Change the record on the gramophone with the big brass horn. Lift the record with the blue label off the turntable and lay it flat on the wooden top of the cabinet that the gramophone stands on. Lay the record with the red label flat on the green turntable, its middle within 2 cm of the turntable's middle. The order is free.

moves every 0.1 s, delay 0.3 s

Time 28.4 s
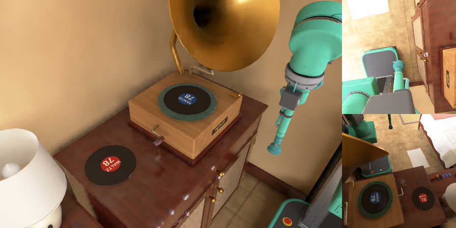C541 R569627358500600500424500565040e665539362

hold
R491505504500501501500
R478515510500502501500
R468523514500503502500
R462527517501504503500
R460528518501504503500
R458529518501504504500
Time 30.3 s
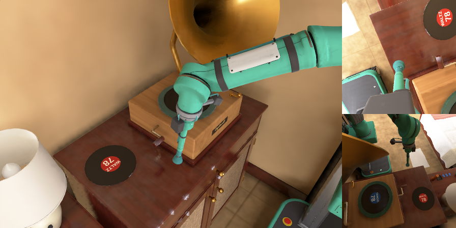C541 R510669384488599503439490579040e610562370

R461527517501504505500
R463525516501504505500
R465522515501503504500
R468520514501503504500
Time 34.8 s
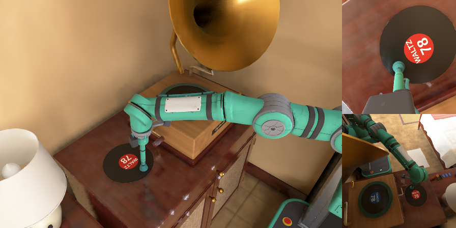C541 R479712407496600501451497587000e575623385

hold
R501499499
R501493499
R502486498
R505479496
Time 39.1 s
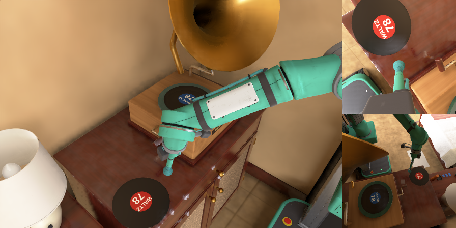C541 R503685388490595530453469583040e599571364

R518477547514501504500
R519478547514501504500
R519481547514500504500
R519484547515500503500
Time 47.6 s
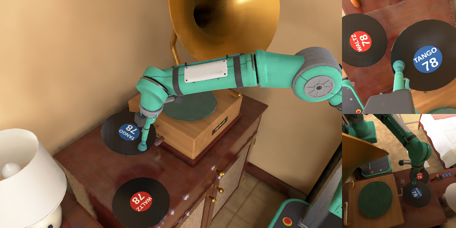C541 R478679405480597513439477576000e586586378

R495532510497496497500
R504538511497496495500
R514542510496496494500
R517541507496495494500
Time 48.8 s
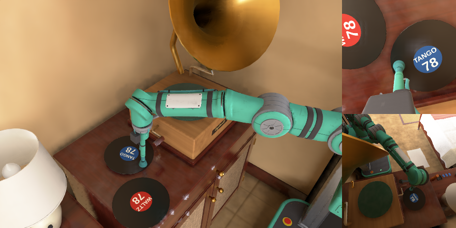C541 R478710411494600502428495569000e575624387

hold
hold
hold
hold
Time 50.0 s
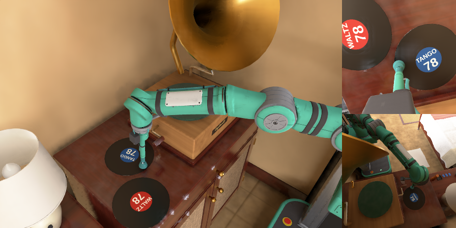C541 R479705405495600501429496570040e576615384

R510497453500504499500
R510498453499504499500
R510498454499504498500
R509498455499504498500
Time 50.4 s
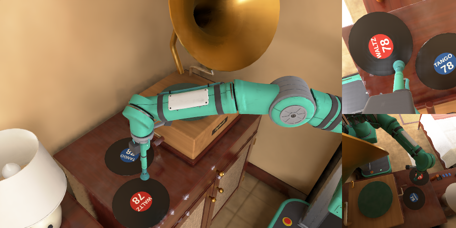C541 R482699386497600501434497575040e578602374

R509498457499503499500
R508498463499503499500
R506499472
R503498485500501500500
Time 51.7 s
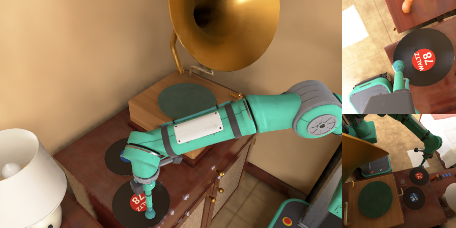C541 R489699353500600500441500581040e581594358

R502516502
R501516500
R500512500
R500505500
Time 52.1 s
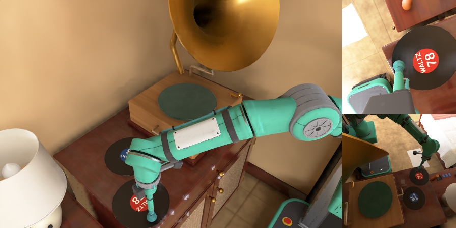C541 R490706355500600500441500581000e580597359

hold
hold
R503498501
R506487503
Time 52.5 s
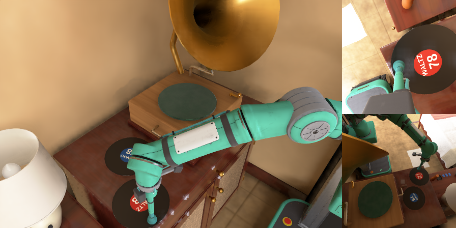C541 R490710355499600500441500581000e579599359

R511475506
R519470510500500500500
R519478510
R510490505
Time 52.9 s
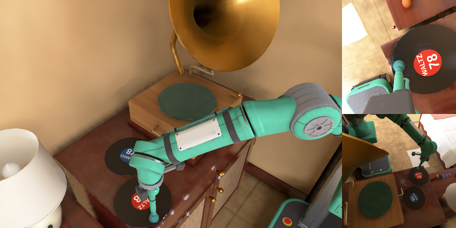C541 R491709355500600500441500581000e581596359

R502498501
hold
hold
hold
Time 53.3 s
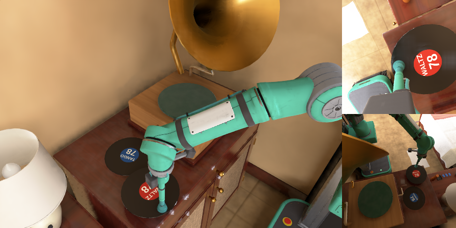C541 R498700359500600499441500581000e587585361

R499500500
R498501500
hold
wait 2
R509486509502500501500
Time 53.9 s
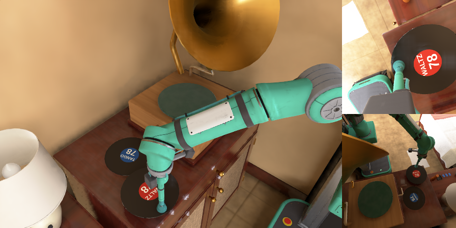C541 R498700359500600500441500581000e586586361

R519473519503500503500
R524464525503500504500
R526465527504501503500
R524465530505501503500
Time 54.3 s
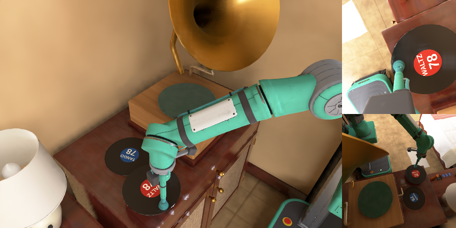C541 R500696362498600501441498581000e588583361

R524467533505500503500
R524474538505500502500
R524482541505500502500
R525490544505500503500
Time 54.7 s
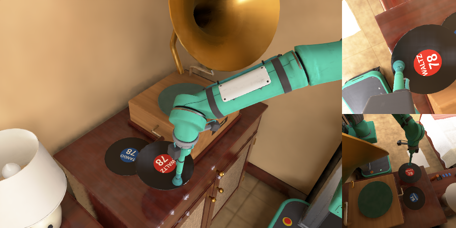C541 R512681374491599506442490581000e603565365

R527494544505501504500
R529497543505501503500
R529498543505501503500
R529499543505500503500
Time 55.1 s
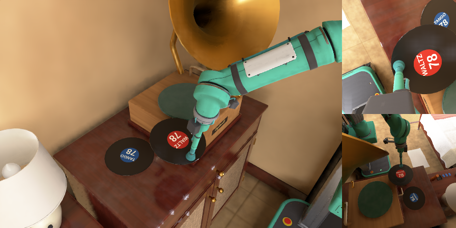C541 R523674393486598512443482580000e617555370

R529500543505500503500
R528502543505501503500
R525504540505501503500
R518507532504500502500
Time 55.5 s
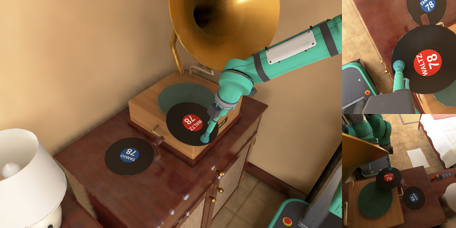C541 R536673412480596519444473579000e629550374

R510511524503500501500
R502512514
R498511506
R497507502
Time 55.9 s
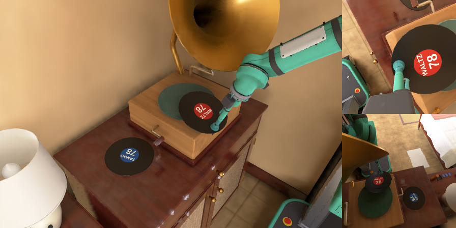C541 R547675428476594524446467578000e636548378

R498505500500501500530
R499504500
hold
hold
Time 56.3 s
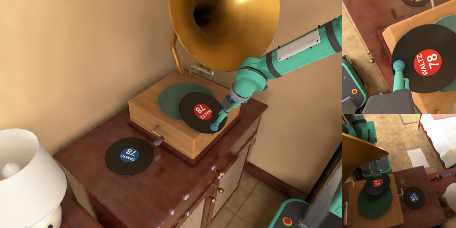C541 R546679431475594524446466577000e634549380

hold
hold
hold
R500500500
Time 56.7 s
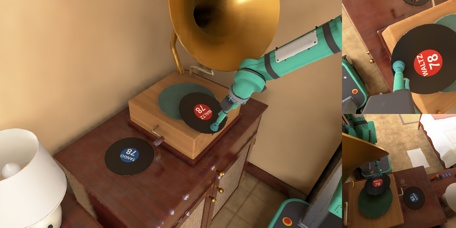C541 R546680431476594524447466578040e634550380

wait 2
R500497500501500501500
R500494500502500502500
R500492499503500503500
R500492499503500503500
R500493500503500503500
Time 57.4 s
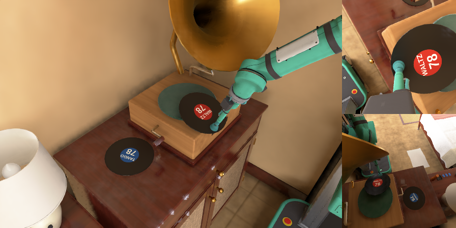C541 R546680431476594525447466578040e634549380

R500493500503500503500
R500493500503500502500
R500491499504500502500
R502492497505500502500
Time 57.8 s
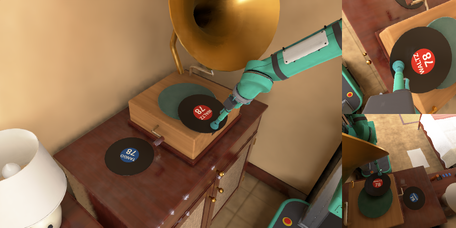C541 R546676431471591530449459576040e638548378

R504491495507501502500
R505492493510501502500
R505493491512502501500
R506495490512502501500
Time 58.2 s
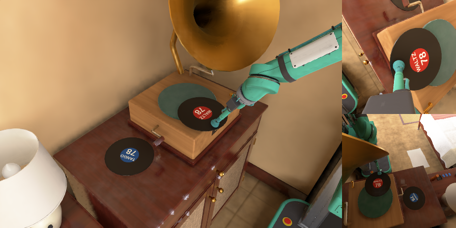C541 R547673430468588536451452573040e641547375

R506499491511502502500
R504501494508501502500
hold
hold
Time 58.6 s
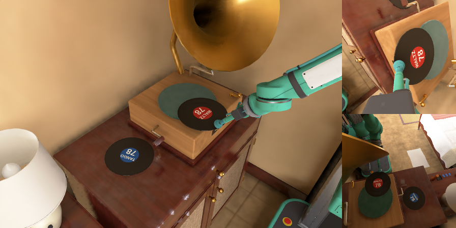C541 R549671427467581549453441566040e646549370

hold
R498505503
R495510507
R492508512
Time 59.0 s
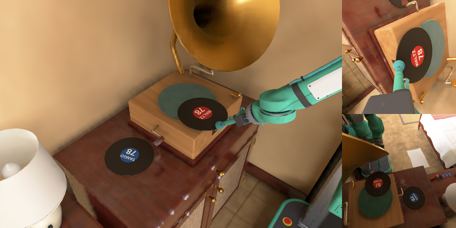C541 R550671425467577555455436562040e647550368

R490502516
R489499518
R489499519501500501500
R489499519
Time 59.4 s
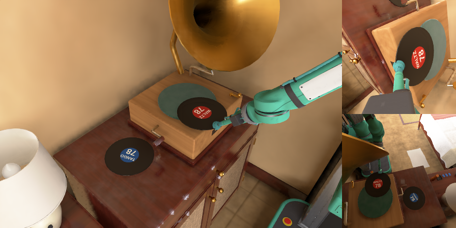C541 R547674429467577555454436562040e643552369

R489500519
R489499519501500500500
R490499516
R494499509
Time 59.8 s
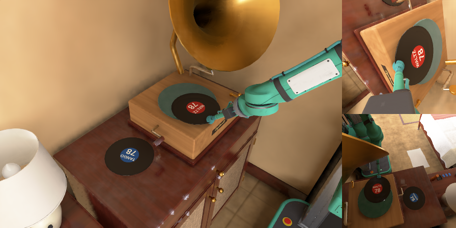C541 R542674438466576555455435562040e639554373

hold
hold
hold
hold
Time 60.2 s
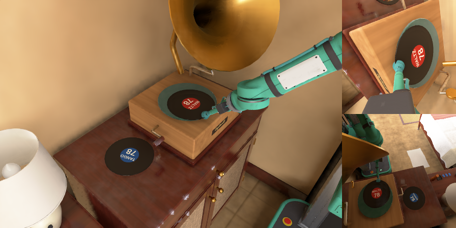C541 R539674444466576556455435561040e634555376

hold
R501499500
hold
Re505503498
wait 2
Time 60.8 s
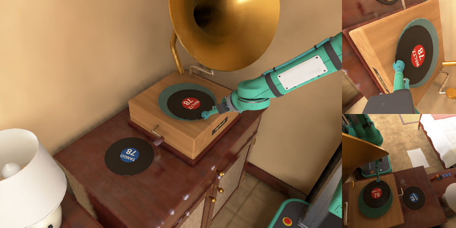C541 R539674444466576556455435561040e635555376

R500499496
R498499492
R486499488
R475499488
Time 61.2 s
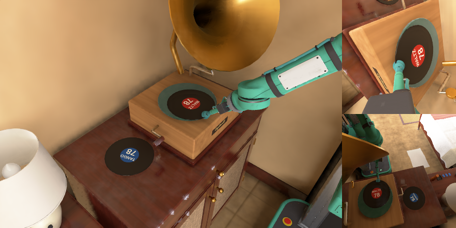C541 R539674443466576556455435561040e635556376

R478500498501500501500
R487500509
R491499515501500501500
R491498516502500501500
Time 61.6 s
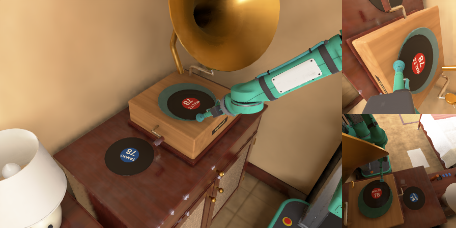C541 R532674439466576556455435561040e631557375

R491499515
R493499514501500501500
R496500508
hold
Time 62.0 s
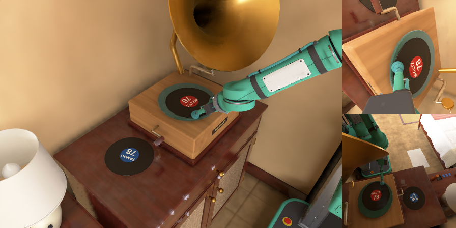C541 R527674445466574558456433560040e627559377

R500500500
hold
R501498499
R505489490500500499500
R510479481499500498500
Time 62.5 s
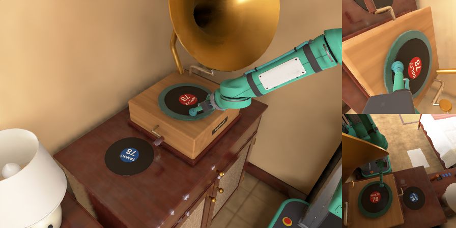C541 R526674448465574558456432559040e625560378

R513473473498501497500
R514470468497501495500
R514471465496501494500
R514472465495502494500
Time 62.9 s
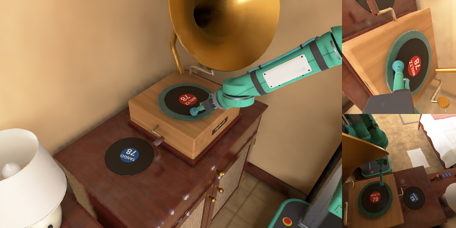C541 R528669444466574558455433560040e629557376

R512476469496502494500
R509480475497501495500
R505488485
R502496495499500498500
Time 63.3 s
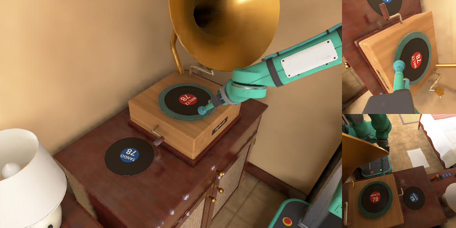C541 R533658431471578555452438563040e637549370

hold
hold
R500499500
hold
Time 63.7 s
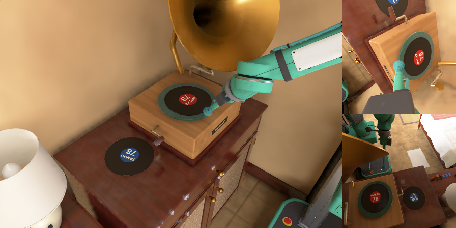C541 R537651422476582553450443565040e640547368

hold
hold
hold
hold
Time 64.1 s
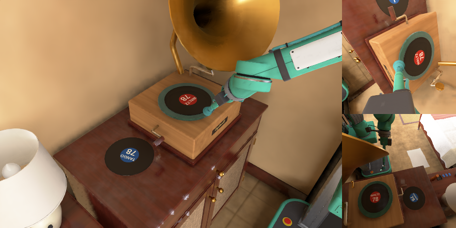C541 R537651422477582552449444565040e640547368

hold
hold
hold
hold
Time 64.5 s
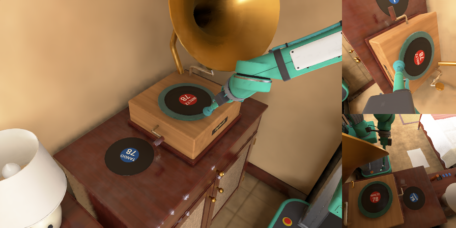C541 R537652422477582552449444565040e640547368

done
